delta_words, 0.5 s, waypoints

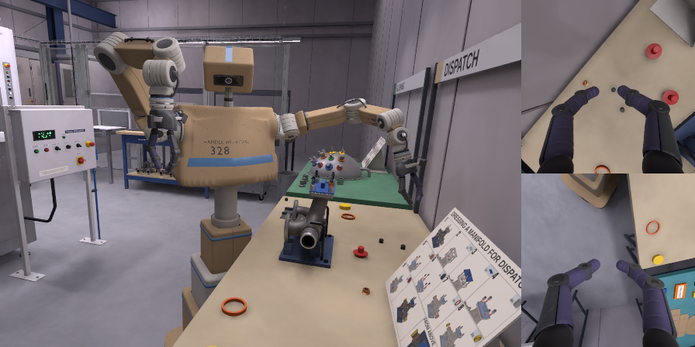R -253 170 819, 0 100 0, 84 0 -54, 24, tips 0 -20 145, 0 20 146. L 571 320 1092, 26 92 -29, -87 9 -49, 27, tips 0 22 146, 0 -21 147. Base. Camera 523, 1 22 98, 100 -4 0

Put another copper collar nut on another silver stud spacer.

R right 0 open 1t500500500i500500500 L right 82 down 144 away 67 tipnear 11 ccw 12 tipright 1 close 1i500499500 B500500500
